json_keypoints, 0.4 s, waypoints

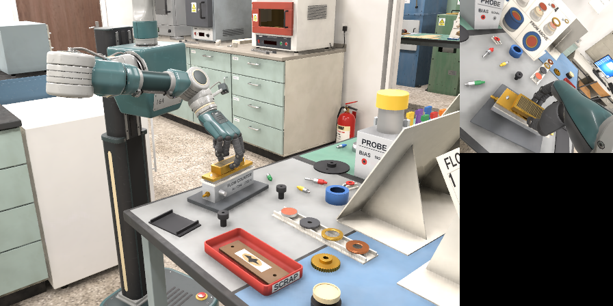R 444 -134 100, 0 0 -100, 99 -11 0, 28, tips 16 25 124, 24 67 125, 7 68 125, -10 43 56, -22 42 51. Base. Camera 1084 -1032 524, -54 77 -34, 82 57 -2
{"arm": {"points": [443.9, -133.7, 220.2, 420.6, -131.2, 100.2, 468.1, -136.6, 100.3], "thumb": [15.7, 24.7, 124.2], "index": [24.0, 67.5, 125.4], "middle": [6.7, 67.6, 125.5], "ring": [-10.1, 43.1, 55.8], "little": [-21.9, 41.7, 50.9]}, "base": [0.0, 0.0, 0.000]}

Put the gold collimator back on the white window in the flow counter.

{"arm": {"points": [443.6, -133.4, 212.6, 427.4, -131.7, 92.5, 460.5, -135.6, 92.6], "thumb": [20.2, 59.3, 110.4], "index": [22.2, 50.2, 120.1], "middle": [5.8, 49.8, 118.1], "ring": [-10.2, 43.4, 55.6], "little": [-21.2, 40.9, 51.5]}, "base": [-0.2, 0.2, -0.001]}
